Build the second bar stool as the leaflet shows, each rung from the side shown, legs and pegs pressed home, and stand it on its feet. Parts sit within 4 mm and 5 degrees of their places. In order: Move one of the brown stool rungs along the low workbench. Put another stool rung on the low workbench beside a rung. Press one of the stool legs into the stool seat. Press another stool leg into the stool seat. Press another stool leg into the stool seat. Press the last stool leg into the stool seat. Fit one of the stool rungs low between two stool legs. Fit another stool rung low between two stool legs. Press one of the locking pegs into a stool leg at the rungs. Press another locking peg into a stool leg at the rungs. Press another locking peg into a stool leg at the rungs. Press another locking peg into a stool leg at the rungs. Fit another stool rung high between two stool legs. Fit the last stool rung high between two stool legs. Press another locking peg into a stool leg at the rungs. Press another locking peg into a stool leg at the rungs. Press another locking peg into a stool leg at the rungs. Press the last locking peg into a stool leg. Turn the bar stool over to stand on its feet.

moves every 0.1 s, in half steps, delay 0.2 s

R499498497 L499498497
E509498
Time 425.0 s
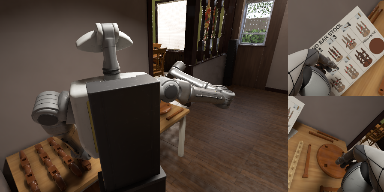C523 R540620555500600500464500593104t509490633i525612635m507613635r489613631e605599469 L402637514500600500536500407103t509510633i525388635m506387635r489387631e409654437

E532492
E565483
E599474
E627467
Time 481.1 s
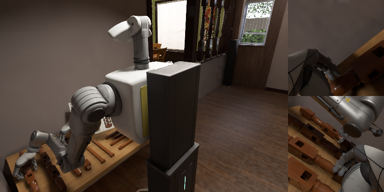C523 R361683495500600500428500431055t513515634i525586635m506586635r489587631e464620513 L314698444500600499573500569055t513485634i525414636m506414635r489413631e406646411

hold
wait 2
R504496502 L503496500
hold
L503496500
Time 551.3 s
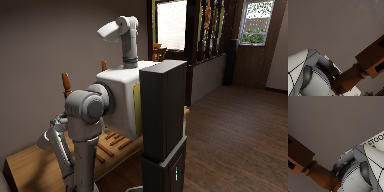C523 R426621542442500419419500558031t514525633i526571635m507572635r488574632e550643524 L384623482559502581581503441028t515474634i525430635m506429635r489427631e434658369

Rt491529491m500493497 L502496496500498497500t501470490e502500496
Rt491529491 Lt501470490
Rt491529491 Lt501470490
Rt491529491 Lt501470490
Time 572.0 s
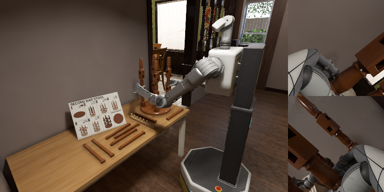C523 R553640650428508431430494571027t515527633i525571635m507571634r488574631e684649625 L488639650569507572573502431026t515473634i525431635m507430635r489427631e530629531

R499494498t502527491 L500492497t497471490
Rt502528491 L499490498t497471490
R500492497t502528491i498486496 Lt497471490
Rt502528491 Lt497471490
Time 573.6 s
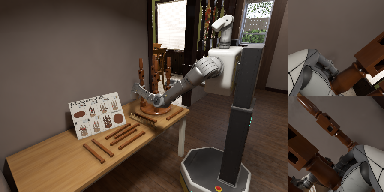C523 R553639650428509431430495572027t515527633i524571635m507570634r488574631e685648625 L488638651569507572573502431026t515473634i525432635m507431635r489427631e523625525

R499496508500492500500t502528491 L498492487500492500500t497471491e487496479
R501496512500490500500t502528491 L500492483500490500500t496471491r500506498e493506473
R502494513500490500500t502528491 L500492480500488500500t496472491e493508468
R502494516502488499500t502528491 L501494477500486500500t496472491e494510465
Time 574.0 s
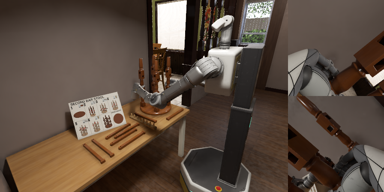C523 R553639652431508428427495568027t515527633i524571635m507570634r488574631e683647628 L488638650565507575575502434025t515473634i525432635m507430635r488427631e520625520

R500494517502486499500t502528491 L501494474502486499500t496472491r501506498e492506462
R500496520500484500500t502527491 L501494474500484500500t496472491
R500496520500482500500t502527491 L502492476500484500500t496472491
R498496521502482499500t502527491 L513484483503484500500t496472491r500505499
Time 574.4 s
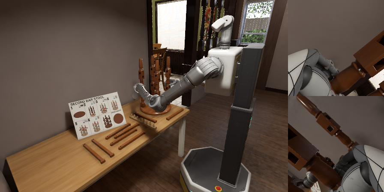C523 R553639654439508421421495561027t515528633i524571635m507571634r488574631e680645634 L488638646557507582582502442025t515472634i525432635m507430635r489427631e517625511

R498496521502482499500t501527491 L509490476503482500500t496472491e428406473
R497496522500482500500t501528491 L508492467502482499500t496472491i498515495m499508498r500506498e437408479
R495494524500480500500t501527491 L504498462499482498500t495475492r500508498e459434485
R495492524503480500500t501527491 L504498465499482498500t495475492e473454487
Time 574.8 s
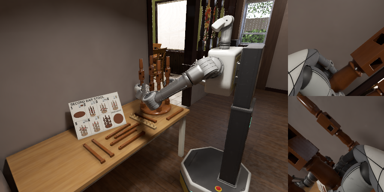C523 R552639658449508414414495550027t515528633i524571635m507571634r488574631e673642640 L490637643547506588588502453019t515469633i525434635m506433634r489425631e504609505

R493492525503480500500t501527491 L505498466500480500500t495475491r500507498e484470489
R492492523502480499500t501527491 L506498468500480500500t495474491r500507498e490482490
R492492526502480499500t501527491 L509496468500482500500t495474491e493490488
R491494524500482500500t501527491r500495499 L510498470499482498500t495474491e496498488
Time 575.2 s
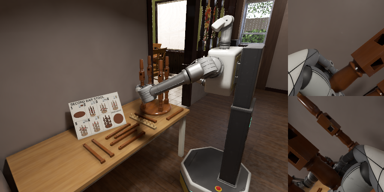C523 R550639661460509409408494539027t515528633i524572635m507571635r488574631e664638647 L490637638535506593594502465019t515469634i525434635m506434635r489426631e500601503

R491492524500482500500t501527491 L510498470500482500500t495474491e502504489
R491494524502482499500t501527491 L510498470500482500500t495474491e505510486
R492494526503482500500t501527491 L513498471500482500500t494475491e507518485
R491494524503482500500t501527491m500494498 L514498472500482500500t494474491
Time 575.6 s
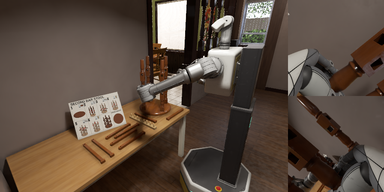C523 R548639665473508404404495526027t515528633i524572635m507571635r488574631e653633653 L492637634522506597597502478018t515469634i525434635m506434635r489426631e500601501

R491492524502482499500t501527491i499485495 L514496475500484500500t494474491
R491492522500484500500t501527491 L512496476502484499500t494475491
R491492519500486500500t500527491 L512496476502484499500t494474491i499512496
R491490519503486500500t500526491 L513496478500486500500t494474491
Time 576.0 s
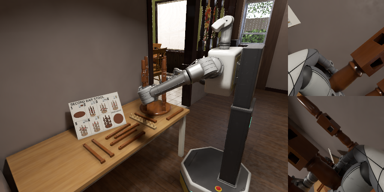C523 R545639669487509401401495512027t515528633i525572635m507572635r488575632e642627658 L495637630509507599600502491018t515469634i525435635m506434635r489426630e501605500

R493490518503486500500t500526491 L513498478500488500500t494474491
R495490516500488500500t500526491 L510496480502488499500t494474490
R495490514500492500500t500526491 L509496481502490499500t493474490m501504498
Rt500526491 L507496485t493474490
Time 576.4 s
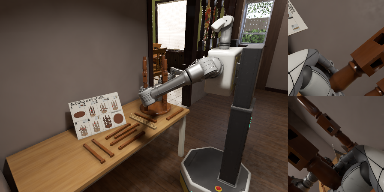C523 R543639672497508400400495503028t515528633i525572635m507572635r488575632e630619661 L497637628499507600600501501018t515469634i525435635m506434635r489426630e502607500

R502490506503498500500t500526491r500494498 Lt493474490
Rt500526492 Lt493474491
Rt500526492 Lt493474491
Rt500526492r500495498 Lt493474491
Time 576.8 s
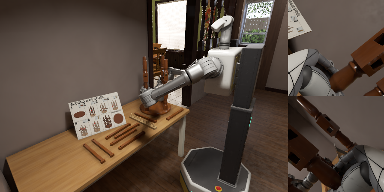C523 R542639673499509400400495500027t515529633i525572635m507572635r488575632e626616661 L497637627497507600600501503018t515469633i525435634m507434634r489426630e503608500

R504494495500500500500t500526491 L502496496500500500500t493474491
Rt500526491 Lt493474491
Rt500526491 Lt493474491
Rt499525491r500496499 Lt493475491
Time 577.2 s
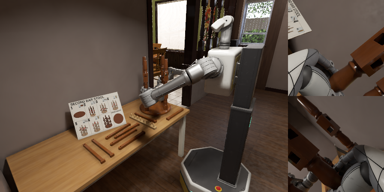C523 R542639672500509400400495500027t515529633i525572635m507572635r488575631e626616661 L497637627496507600600501504017t515469633i525436634m507434634r489426630e503608500

R504494495t499525491 L502496496500500500500t493475491
Rt499525491 Lt492475491
Rt499525492 Lt492475491
Rt499525492 Lt492475491
Rt499525492 Lt492475491
Rt499513497i500492498m500497499r500498500 Lt495487496i499505498m500502499r500504499
Rt500500499i500499500m500499500r500499500 Lt500501500i500501500m500501500r500501500
Rt500499500i500501500m500501500r500501500 Li500499500m500499500r500499500
R502496496
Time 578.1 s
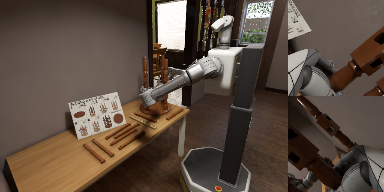C523 R542639672499509400400495500028t515528633i525572635m507572635r487575631e626616661 L497637627496508600600502504018t515469633i525435634m507434634r489425630e503608500

Rt500500501i500501500m500501500r500501500 Lt500499500i500499500m500498500r500499500
R502498496t500499500i500501500m500501500r500502500 L500498497t500500499i500499500r500499500
Rt499496500i500505500m500506500r500505500 Lt499504500i500495500m500495500r500495500
Rt499492500i500509500m500509500r501508500 Lt499509500i500488500m500489500r500491500
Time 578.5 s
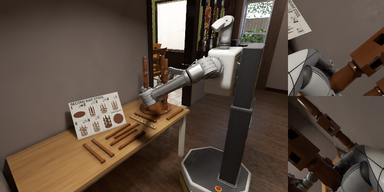C523 R542638672499509400400494500031t515526634i525574635m507574635r487577631e626616661 L497637627496507600600501504022t515471634i526433635m507432635r489424631e503608500

Rt498490500i500511500m499511500r501510500 Lt498513500i499486500m500487500r500488501
Rt498489500i500511500m499511500r501511500 Lt498512500i499486500m500487500r500488501
Rt498489500i500511500m499511500r500512500 Lt498511500i499488500m499488500r500488500
Ri500508500m500508500r500508500 L502498499t498510501i500489501m499488501r500489500
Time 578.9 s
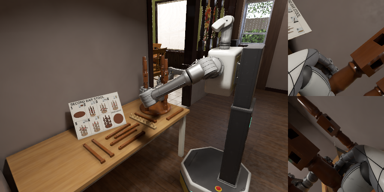C523 R542639672499509400400495500050t513518634i525584636m507584635r488586631e626616661 L497637627496507600600501504044t513481633i525420635m507421635r489413631e503608500

Rt499495500r500503500 Li500492500m500491500r500492500
Lt499503500i500495500m500495500r500497500
hold
Lr500502500
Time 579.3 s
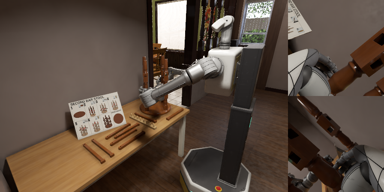C523 R542639672499509400400495500069t512508634i525593636m507593635r488595631e626616661 L497637627496507600600501504069t512492634i525407635m507407635r489401631e503608500

Lr500502500
Lr500503500
Lr500503500
Lr500503500
R504496499500504500500 L501498492
R508494507500510500500 L502496479503500500500
R511494512500516500500 L503494463
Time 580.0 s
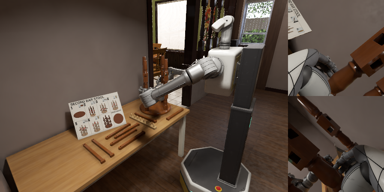C523 R543639672498509400400495502069t512508634i525593636m507593635r488595631e627616661 L497637626496507600600501504069t512492634i525406635m506407635r489406631e503608500

R512492513500524500500 L503492450
R511494512500530500500 L503492440
R514496512500534500500 L501494434
R517496517500538500500 L499500431
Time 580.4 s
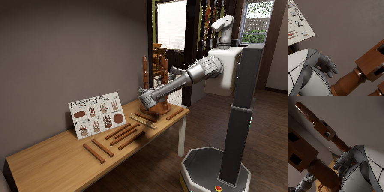C523 R544638675483509402401495516069t512508634i525593636m507593635r488595631e638623660 L498636617496507600600502504069t512492634i525406635m506407635r489406631e502607491

R523496518498538501500 L493508430e500488443
R531496519498538501500 L493516433
R538496522498538501500 L493522436
R544498520500538500500 L493526436
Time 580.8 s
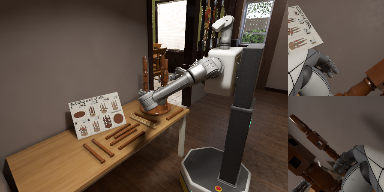C523 R547637680458510410409495541069t512508634i525594636m507593635r488595631e655632655 L497638603496506600600501504069t512492634i525406635m506406635r489406631e502605478

R548498514503536500500 L491526434
R556506498508532494500e596514469 L490524436
R567518476515526487500 L488522437
R573528451521516482500 L486522438
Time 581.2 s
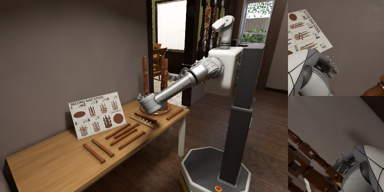C523 R556638684437513424422495563069t512508634i525594636m507593635r488595631e674636648 L495643590496506600600502504069t512492634i525406635m506406635r489406631e505605466

R573534437523508478500 L489526438
R569536432524504475500 L490528436e512490459
R566534431524500475500 L489526434
R561530438522500479500 L489520438
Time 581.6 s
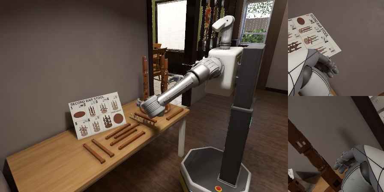C523 R573647671435538434428496569069t512508634i525594636m507593635r488595631e698633642 L492649576496506600600502503069t512492634i525406635m506406635r489406631e508604456

R552528446519500481500 L492518452
R542524456515500484500 L494514465
R532518466512498489500 L495512474
R521510477507498492500 L497506482
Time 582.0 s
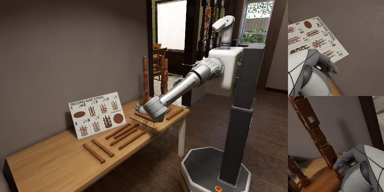C523 R582652662440553440428496569069t512508634i525594636m507593635r488595631e710630636 L490653567496506600600501503069t512492634i525406635m506406635r489406631e511602449

L498502491
hold
hold
hold
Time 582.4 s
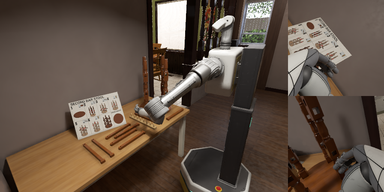C523 R585654659443557442427497568069t512508634i525594636m507593635r488595631e713630634 L489654565496506600600502504069t512492634i525406635m506406635r489406631e511602448

R502498499
hold
L503498500
hold
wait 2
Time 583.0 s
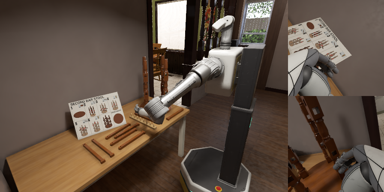C523 R585654659443557441427497568069t512508634i525594636m507593635r488595631e713630634 L490654565496506600600502504069t512492634i525406635m506406635r489406631e511602448

R502494499 L502494499
R502482499e498486497 L500482500e497482502
R502464499e498470497 L500464500e498464504
R502450499e497456500 L502450499e498452501
R502444499e500454503 L503444498e498448497
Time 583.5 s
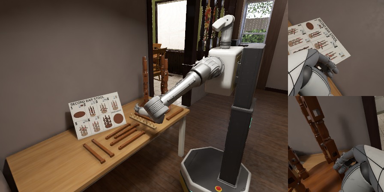C523 R585650659442557441427497568069t512508634i525594636m507593635r488595631e713627633 L489650565496506600600502504069t512492634i525406635m506406635r489406631e511598448

R502450499e500454503 L502448499e499452498
R502456499e498456501 L500454500e500456500
R502460499e497458500 L500462500e501460502
R502472499e496464498 L502472499e502468503
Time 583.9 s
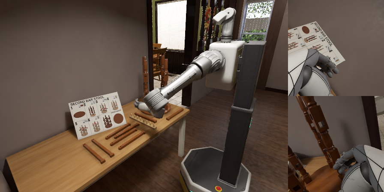C523 R585640659443557441427497568069t512508634i525594636m507593635r488595631e713617634 L490639565496506600600502504069t512492634i525406635m506406635r489406631e511588448

R500488497e497482500
hold
L502500499
hold
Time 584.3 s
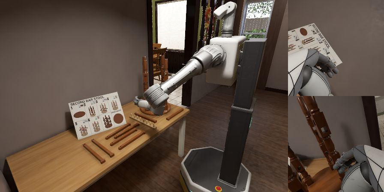C523 R585637659443557441427497568069t512508634i525594636m507593635r488595631e713613633 L490636565496506600600501504069t512492634i525406635m506406635r489406631e511584448

hold
hold
L504498505497504502500
L506500518493510508500e498502507
L509502533489518513500e498508511
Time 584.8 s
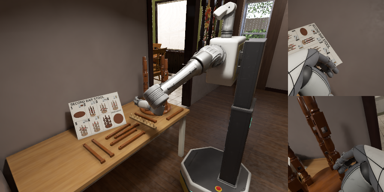C523 R585637659443557441427497568069t512508634i525594636m507593635r488595631e713613633 L490636566498508600600503502069t512492634i525406635m506406635r489406631e511584448

L516506545484524519500e496510515
L522510556479532528500e495510521
L526512563475538536500e493512525
L529516566471544541500e493514528
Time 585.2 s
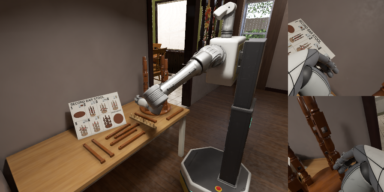C523 R585637659443557441427497568069t512508634i525594636m507593635r488595631e713612633 L493638575512518598598515485069t512492634i525406635m506406635r489406631e511586451

L529524563467550549500e493516530
L528528559466554555500e492516536
L524536547465558561500e491514539
L519540533465560563500e492514540
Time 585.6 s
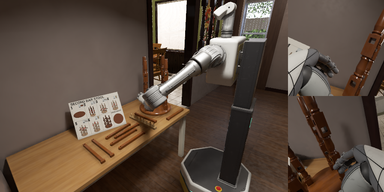C523 R585637659443557441427497568069t512508634i525594636m507593635r488595631e713613633 L501646589534550579572540443069t512492634i525406635m506406635r489406631e509590458

L511544522466562565500e494514542
R502498499 L502546506466562562500e493514545
L492546493468562561500e493512545
L481540481468562558500e493510545
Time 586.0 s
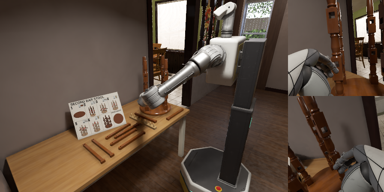C523 R585637659443557441427497568069t512508634i525594636m507593635r488595631e713612633 L503657592532582548519544412069t512492634i525406635m506406635r489406631e508593466

L477536472470560550500e495510544
L472530466472558543500e495510541
L472522461475554536500e497508540
L472516461477548529500e497506537
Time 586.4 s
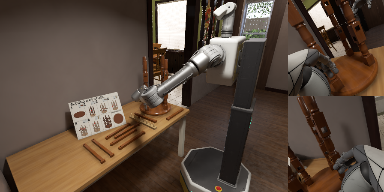C523 R585637659443557441427497568069t512508634i525594636m507593635r488595631e713612633 L497665585515597519467523409069t512492634i525406635m506406635r489406631e508596474

L474510465479542523500e497504532
L479506468483534517500e499506528
L483502473487526512500e499504523
L489500481490518507500e499502518
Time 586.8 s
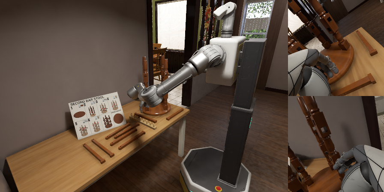C523 R585637659443557441427497568069t512508634i525594636m507593635r488595631e713613633 L492668578504600505442506419069t512492634i525406635m506406635r489406631e507597480

L496500491494510505500e497502512
L499498496e498500507
hold
hold
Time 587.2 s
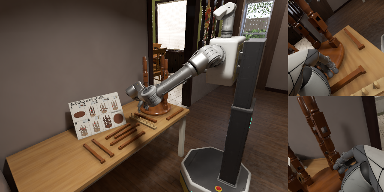C523 R585636659443557441427497568069t512508634i525594636m507593635r488595631e713613633 L490668575500600500435500424069t512492634i525406635m506406635r489406631e507597482

hold
R500506490505500496500t501504500i500498500m500498500r500498500
R501514482508500491500t501507500i500494500m500494500r500494500
R502524469515500487500t502510500i500491500m500491500r500491500
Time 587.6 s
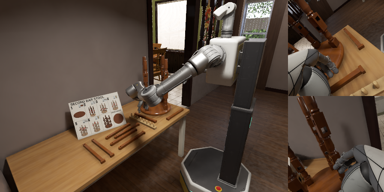C523 R585637659443558442427497568069t512508634i525593636m507593635r488594631e713613633 L490668575500600500435500424069t512492634i525406635m506406635r489406631e507597482

R503532460517502483500t502511501i500490500m500489500r500489500
R500540450522502479500t502510501i500489500m500489500r500489500
R500542446523502478500t500505500i500496500m500498500r500494500
R498542444525500477500t500498500m500499500r500499500
